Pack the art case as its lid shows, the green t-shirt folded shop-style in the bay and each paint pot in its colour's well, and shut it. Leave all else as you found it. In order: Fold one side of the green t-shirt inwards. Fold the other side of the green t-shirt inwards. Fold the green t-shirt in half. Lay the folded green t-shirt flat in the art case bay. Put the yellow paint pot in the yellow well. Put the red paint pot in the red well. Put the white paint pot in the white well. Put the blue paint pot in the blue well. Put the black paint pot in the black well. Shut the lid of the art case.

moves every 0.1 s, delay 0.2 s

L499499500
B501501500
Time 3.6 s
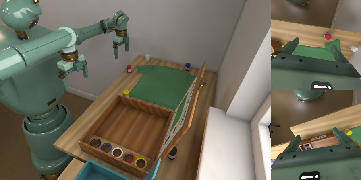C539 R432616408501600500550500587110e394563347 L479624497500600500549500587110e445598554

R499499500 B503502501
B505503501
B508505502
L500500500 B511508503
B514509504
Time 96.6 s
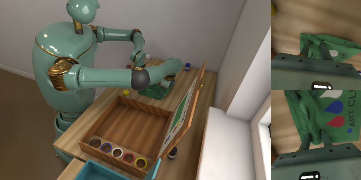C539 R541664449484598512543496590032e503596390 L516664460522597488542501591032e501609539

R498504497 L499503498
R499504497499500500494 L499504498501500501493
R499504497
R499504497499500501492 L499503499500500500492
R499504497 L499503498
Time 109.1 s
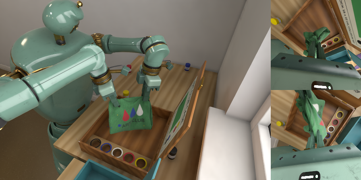C539 R481613372528596506521500402008e418566314 L509614378487599498521501402007e517586446

R496502506500512499500 L498502495500511499500
R496502507500512500500 L498502495500512499500
R497502506500511500500 L498502495499512499500e497499494
R497502505500511500500 L498502495499511499500
R497503505500511499500 L497502495500510499500
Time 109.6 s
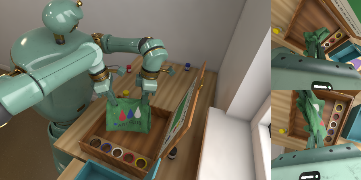C539 R479615375529596500499500400008e421564317 L508615375488599501499501400007e515585443

R497504505500510499500 L496504495500510498500
R498505504500510500500 L497505495499510498500
R498506504500510500500 L497506495499510499500
R498508504500510499500 L496508495500509499500e498504494
R498509503500509499500 L495509494500509499500
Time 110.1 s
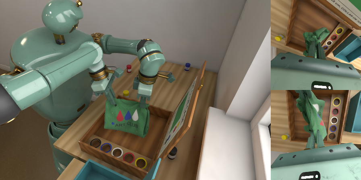C539 R478618377530595493477500403008e424563319 L506618372491600502478500403007e513587439

R498510503500509500500 L496510494500509499500e497504495
R498510503499509500500 L496510495499509499500
R498510503499508499500 L495511496499509499500
R498510502500507499500 L496511495499508499500
R499506501500505500500 L497507496
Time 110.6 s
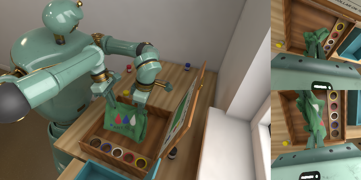C539 R478624379529595488461500408008e428565322 L504624369493600503462500408007e512591436

hold
R499499501
hold
hold
hold
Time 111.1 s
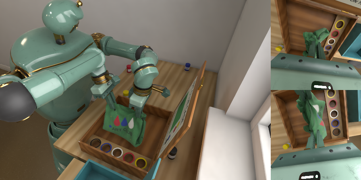C539 R478625379529595486458500409008e429565322 L503626368494600503458500409007e511593435

hold
L500500500
hold
L500499500
hold
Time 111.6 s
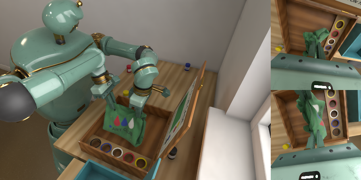C539 R478625379529595487458500409008e429565322 L504626368494600503458500409007e511593435

hold
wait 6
R499503501 L499502499501501500500
R500507502501501500500 L499505498
R500509501 L499508499
R500508501 L500508500
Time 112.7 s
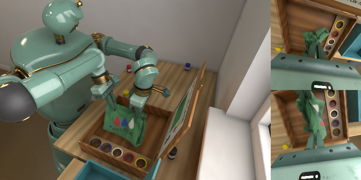C539 R477626379529595487458500409008e430567322 L503626367493600504458501409007e511593434

R500508501 L500508502
R500509501 L500509502
R500509501 L501509501
R500509502 L501509501
R500509504 L501509503
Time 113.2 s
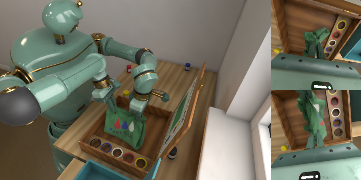C539 R478632379528595487457501410008e432570322 L504632367494600504458501409007e511597435

R501510506 L501509504
R503510507 L502509507
R504510508 L504510509
R504510511 L505510510
R505510512 L505510511
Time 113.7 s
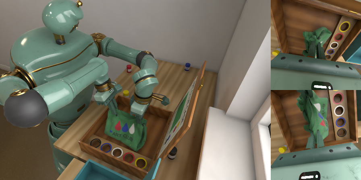C539 R479638382528595487457501410008e436573324 L505638370494600504458501409007e513602438

R505510511 L505509511
R504509510 L504509511
R503509509500500499500 L504509510
R502508509 L503508508
R502508508 L502507508
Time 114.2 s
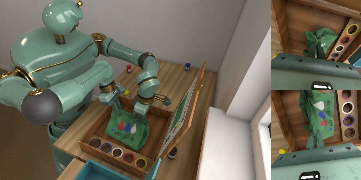C539 R482644388529595487457501410008e441576329 L508643376494600504458501409007e516607444

R503507508 L502507508
R503507508 L503507508
R502507508 L503507507
R502506507 L503507507
R502506507 L503506507
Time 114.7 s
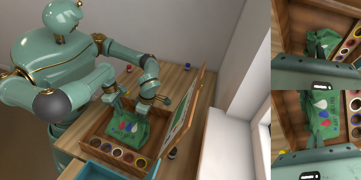C539 R484648392529595487457501410008e445579333 L509648380494600504458501409007e517610448

R502506507 L502505507
R503505506 L502505507
R502502504
hold
L499500500
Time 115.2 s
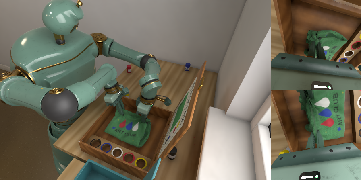C539 R485651395529595487457501410008e448581336 L511650383494600504458501409007e518613452

hold
R499500500
R499502499 L500501500
R498503497 L500504499499500500500
R498503497499500501500 L499505499
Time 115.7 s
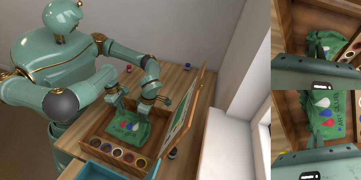C539 R485651395529595487457501410008e448581336 L511651383494600504458501409007e518613452

R498504497 L499505498
R498504498 L499504497
R497504498 L499504497
R497504498 L499504498
R498504498 L499505498
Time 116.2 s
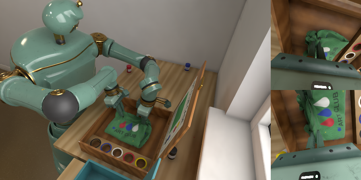C539 R485653394528595486457500409008e447582335 L511654382493600503458500409007e517615451

R499504498 L499505498
R499505498 L498505498
R499505499 L498505498
R498505499 L499505498
R498505498e500500500 L500505499
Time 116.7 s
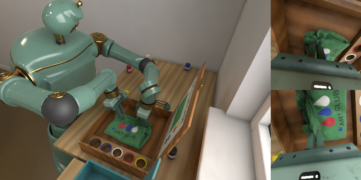C539 R484656393528595486457500409008e447584334 L510657381493600503458500409007e516618450

R499505498 L500505499
R499505500 L499506499
R499505500 L499506499
R499505499 L499506499
R499505499 L499505499
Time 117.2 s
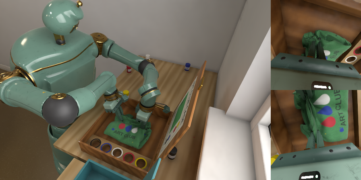C539 R484659392528595486457500410008e447585334 L510659380493600503458500409007e516620449

R499504499 L500504500
hold
L500503500
hold
hold
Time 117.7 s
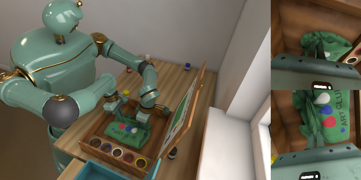C539 R484660392529595486458500409008e447586334 L510661380493600503458500409007e515620449

R499502500500500500515 L500502500500500500506
R500501501500500500505 L501502502
R500501503500500501504 L501501503500500500511
R501499504 L501501504
R501499504500500500505 L502501504500500500516
R502500503 L501500504
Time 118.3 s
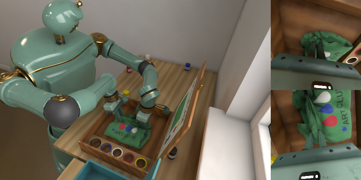C539 R484661393528595486458500409018e448586335 L510661381493600503458500409018e516620450

R502500503500500500505 L501500504500500500504
R501500504 L501501504
R501500504500500500505 L501501504500500500505
R501500503 L501500504
R501500503500500500505 L501500503500500500505
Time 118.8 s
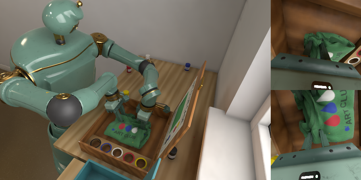C539 R485661395528595486458500409032e449586336 L511661383493600503458499409032e516621452

R501500504 L501500503
R502500504500500500504 L501501504500500500505
R502500503 L501500504
R501501503500500499505 L501500503500500500505
R501500504 L502500503
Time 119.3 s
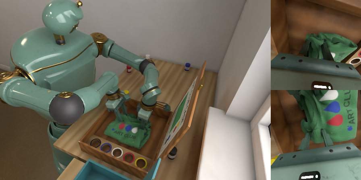C539 R486661396528595486458499409042e450586338 L512661384493600502458499409042e517621454

R501500504500500500505 L501501504501500500505
R501500503 L501501504
R501501503501500500505 L501500504500500499504
R501500504 L501500504
R501500503500500500500 L501500503
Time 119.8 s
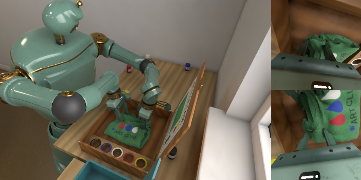C539 R487661398529595486458500409057e451587340 L513661386494600503458500409056e518621456

R501500502500500500497
hold
R500500500500500500496
hold
R499500501500500500503
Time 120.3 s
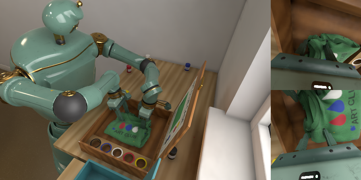C539 R487661399528595486457500410053e451587340 L513661387494600503458500409056e518621456

hold
R500500500
hold
hold
R500495501 L500495501
R500489502 L500490502
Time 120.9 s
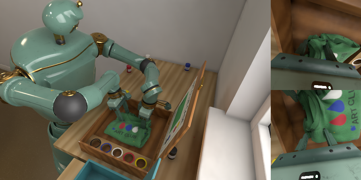C539 R487661399528595486457500409056e451587340 L513661387494600503458500409056e518621456

R500487502 L500488502
R500487502 L500488501
R500487501 L500488501
R500487502 L500488501
R500488502 L500488501
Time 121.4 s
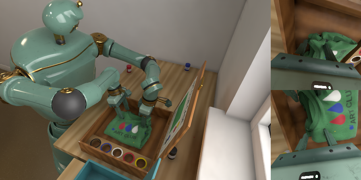C539 R487656399528595486458500409056e451583341 L513656387494600503458500409056e519616457

R500488501 L500489502
R500487501 L500488502
R500488501 L499489501
R500492500 L500492501
hold
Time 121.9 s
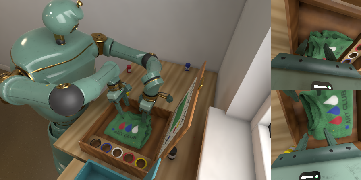C539 R487649400528595487457500409056e450579341 L513650388494600503458500409056e520611457

hold
hold
hold
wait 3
L503494510500499500504
L507489519500498499500
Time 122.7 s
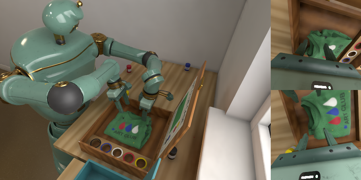C539 R488648400528595486457500410056e450579341 L514648388494600503458500409056e521611457

L508487524499497498497
L506488525499497499500
L505489526500497499500
R500500501500500500492 L504490527500497499500
R502500502 L505493528500497499500
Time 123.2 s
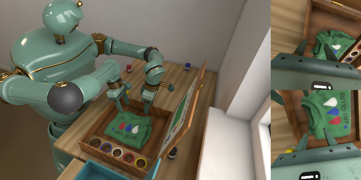C539 R488648400528595487457500409056e450579341 L517643399496600501462500408060e524606470

R504499503500500499492 L505495529500497499500e501500528
R505500504 L504498531500496500500
R505500504499500499492 L503500533501494501500
R505500504 L502500537501493501500
R504500504500500499492 L501499539501494501503
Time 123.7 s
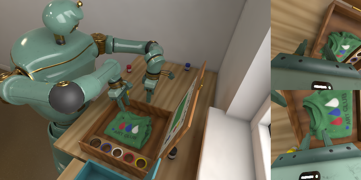C539 R490648401529595486457500409032e451579343 L520641417497600501470500405057e524605487

R504500504 L499499541500494501500
R504500504500500499492 L498499543500493501500
R504500504 L497499546501493501500
R504501503499500499493 L495499548501494501500
R503501502 L495500548501494501500
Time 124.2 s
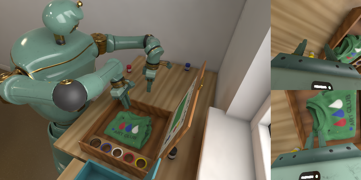C539 R492648404531594486458500409016e452580345 L519640440496600500482499402060e518603510

R503501502500500499493 L495501547501493502504
R503501501 L494502545501493502500
R502502500 L493502542501494501497
R502502500 L492501540501494501500
R502502501 L491500538500493501500
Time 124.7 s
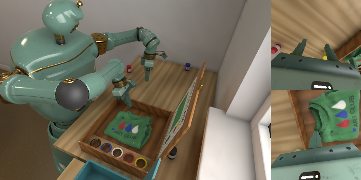C539 R494650404532594486458500409000e453580346 L516641465494600500494500400061e502599534

R501503501 L490500535500493501500
R501503501 L490500532501494501500
R501504500 L490500529500494503500
R501505500 L489501527500494504505
R501506500 L489501526500494504500
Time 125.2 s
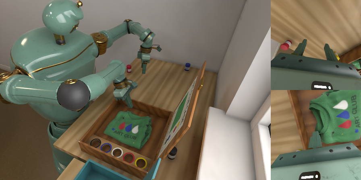C539 R495651405532594486458500409000e453582347 L512641482492600499505500400061e483592548

R501507500 L488501525499495504497
R501507500 L488502525499495504500
R501507499 L487504524499494505500
R501507499 L487504524500494505500
R500508500 L487504524500495504500e474498505
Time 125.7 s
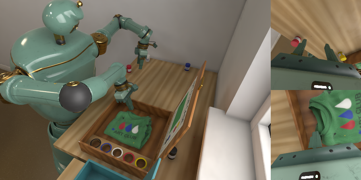C539 R496655405532594486458500409000e454584347 L505643497484599496517499402063e466587554

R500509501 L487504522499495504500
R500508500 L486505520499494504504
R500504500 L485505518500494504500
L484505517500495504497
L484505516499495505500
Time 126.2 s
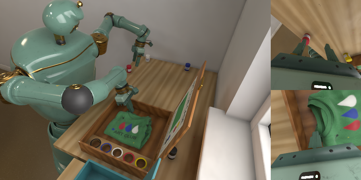C539 R497659404532594486458500409000e455587348 L498645508478597492527499404067e452586556

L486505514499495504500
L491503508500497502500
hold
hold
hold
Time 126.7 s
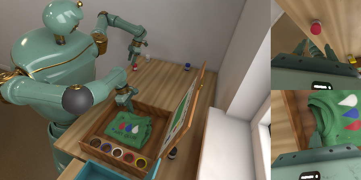C539 R497660405532594486458500409000e455587348 L492648514472596489534500406064e445584556

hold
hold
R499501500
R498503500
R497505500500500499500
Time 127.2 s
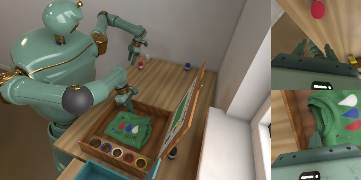C539 R496660405532594486458500409000e455587348 L492648514472596490534500406064e445584556

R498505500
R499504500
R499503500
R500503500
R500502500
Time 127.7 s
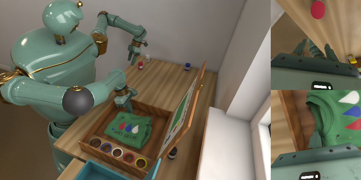C539 R496662405532593486458501409000e455589348 L492648514472596490534500406064e445584556

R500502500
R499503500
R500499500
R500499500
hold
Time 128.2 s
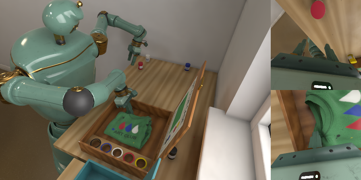C539 R496663405532593485458501409000e455589348 L492648514472596490534500406064e445584556

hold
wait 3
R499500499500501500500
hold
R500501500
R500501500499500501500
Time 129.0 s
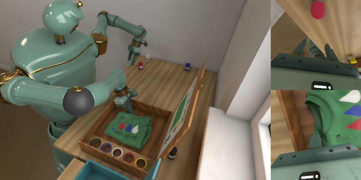C539 R496663404532593485457501410000e455589348 L492648514472596490534500406064e445584556

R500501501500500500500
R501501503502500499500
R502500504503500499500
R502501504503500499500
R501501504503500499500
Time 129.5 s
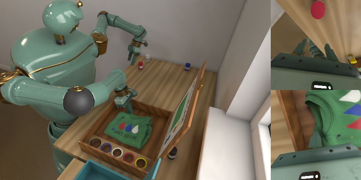C539 R496663405533594487457502410000e455590348 L492648514472596490534500406064e445584556

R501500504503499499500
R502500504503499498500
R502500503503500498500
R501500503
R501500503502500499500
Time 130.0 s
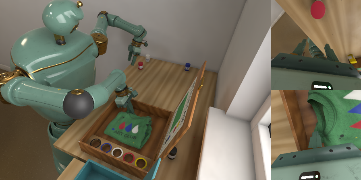C539 R497663407535593491457507410000e455591346 L492648514472596490534500406064e445584556

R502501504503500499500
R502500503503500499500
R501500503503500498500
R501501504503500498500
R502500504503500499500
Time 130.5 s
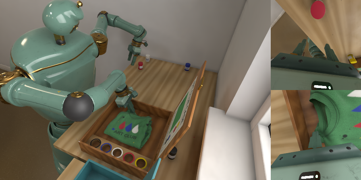C539 R498663409536593495457512410000e454593345 L492648514472596490534500406064e445584556

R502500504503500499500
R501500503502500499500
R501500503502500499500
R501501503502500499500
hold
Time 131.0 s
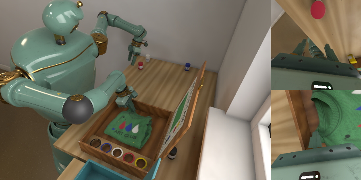C539 R499663411539592500457518411000e454595345 L492648514472596490534500406064e445584556

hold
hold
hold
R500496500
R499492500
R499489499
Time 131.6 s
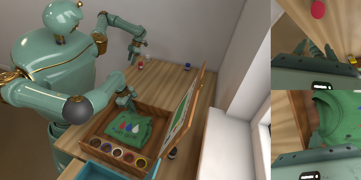C539 R499662411539592501457519412000e454595344 L492648514472596490534500406064e445584556

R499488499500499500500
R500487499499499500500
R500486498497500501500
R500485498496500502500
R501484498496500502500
